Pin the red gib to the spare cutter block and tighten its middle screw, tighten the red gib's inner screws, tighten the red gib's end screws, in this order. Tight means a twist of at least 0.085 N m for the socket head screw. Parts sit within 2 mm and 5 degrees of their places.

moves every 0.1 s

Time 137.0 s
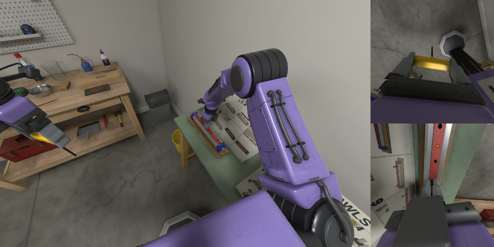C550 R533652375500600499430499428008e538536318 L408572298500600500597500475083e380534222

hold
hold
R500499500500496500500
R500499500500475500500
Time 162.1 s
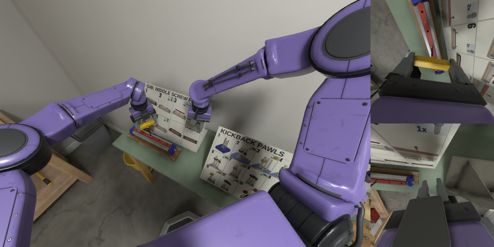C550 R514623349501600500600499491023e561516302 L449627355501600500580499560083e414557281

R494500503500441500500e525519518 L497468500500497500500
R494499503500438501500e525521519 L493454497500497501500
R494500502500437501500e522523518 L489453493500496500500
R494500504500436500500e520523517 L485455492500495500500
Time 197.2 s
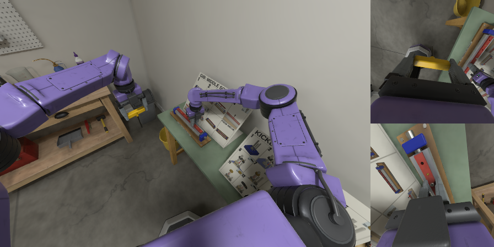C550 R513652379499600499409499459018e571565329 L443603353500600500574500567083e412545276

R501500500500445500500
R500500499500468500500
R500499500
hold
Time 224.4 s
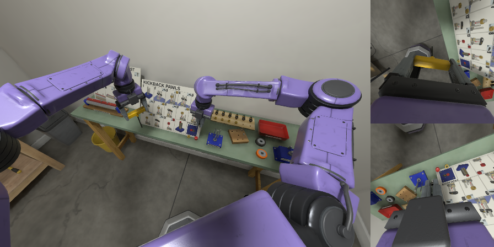C550 R517623354499600500410499544008e592554319 L443603353500600500574500567083e412545276

R499500500 B551501540
B557501547
B561502552
B565502557
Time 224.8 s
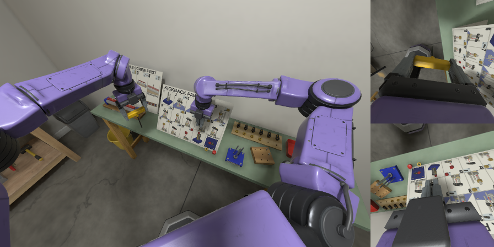C550 R517623354499600500410499544008e591554319 L443603353500600500574500567083e411545277

L497501501 B568502560
B570503562
R499499500500499500500 B570503566
B570503566
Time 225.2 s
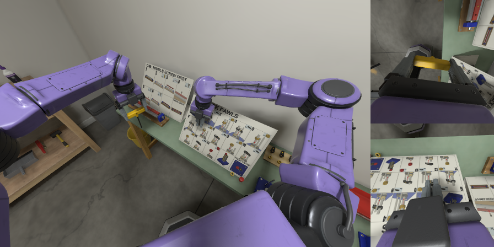C550 R517623354499600499410499544008e591554318 L443603352500600500574500567083e411545276

R498499499 B570503565
B568503564
B565503561
L500499498 B561503558
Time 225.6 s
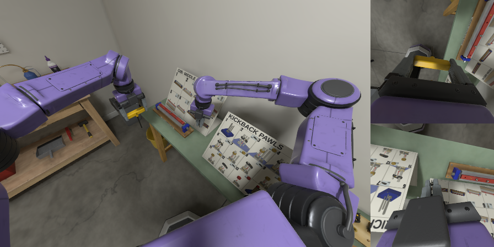C550 R517623354499600499410500544008e592554318 L443603352500600500574500567083e412545275

B557503553
B551502547
B545502541
B538501536
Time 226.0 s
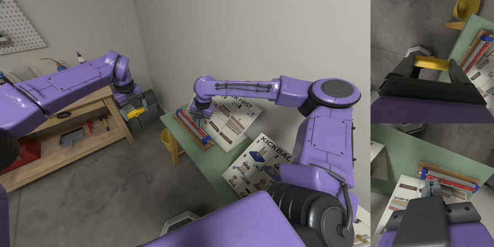C550 R517623354499600499410500544008e592554318 L443603352500600500574500567083e412545275

R502499498 L502498498 B531501529
B523501521
B515500514
R502499497501501500500 L503498498 B507500506
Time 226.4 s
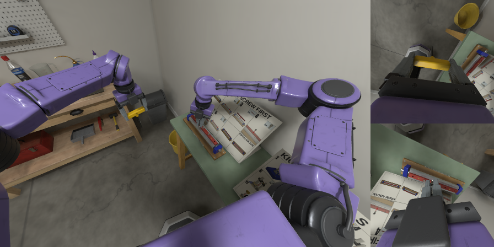C550 R517623354499600499410500544008e592554318 L443603352500600500574500567083e412545275

L503498498
hold
R501499499
hold
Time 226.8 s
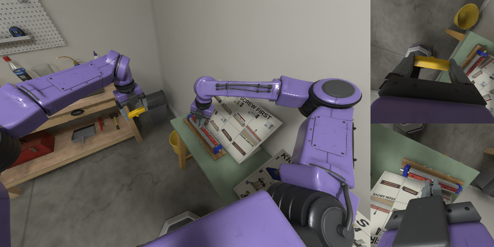C550 R517623354499600500410499544008e592554319 L443603353500600500574500567083e412545277

hold
hold
hold
hold
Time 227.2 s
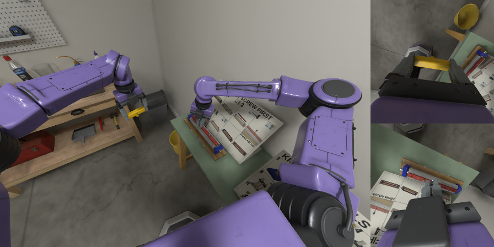C550 R517623354499600500410499544008e592554318 L443603353500600500574500567083e412545276

R501502503500494500500
R501505509500486500500
R501511517500475500500
R502514523500466500500
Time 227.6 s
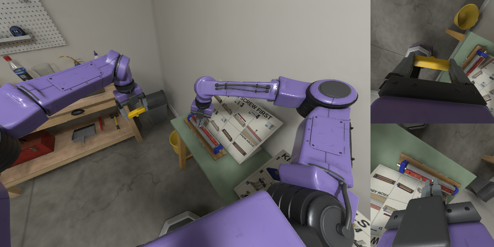C550 R517624356499600500406500534008e591556319 L443603353500600500574500567083e412545276

R503518527500459500500
R503519529501455501500e492519509
R503519530501454501500e493521508
R503519530501453501500e490521509
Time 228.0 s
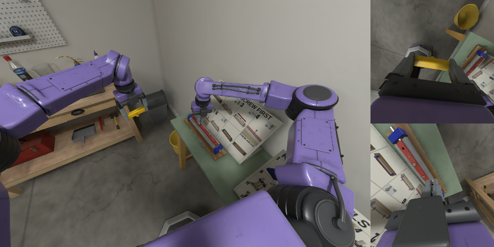C550 R519631366499600499402499482008e588562323 L443603353500600500574500567083e412545276

R504519531501453500500e489519508
R504519531501453500500e487517508
R503518528501458500500e486517508
R502517524500464500500
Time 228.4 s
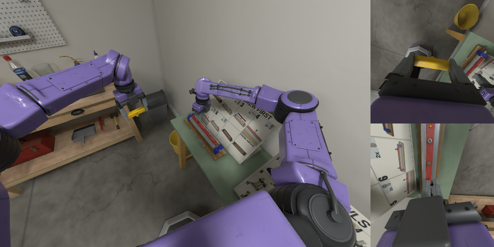C550 R521638377500600499430499429008e583568326 L443603353500600500574500567083e412545276

R501517515500476500500
R501516508501488501500
R500511502501496501500
hold
